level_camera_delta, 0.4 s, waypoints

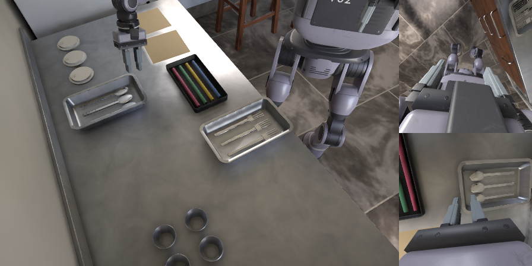R -249 662 721, -4 93 -37, -82 -24 -51, 26. L 460 476 637, 0 100 0, -95 0 30, 94. Camera 764, -3 83 56, 100 4 0

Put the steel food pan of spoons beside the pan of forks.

R505578469500501500500 L500500500
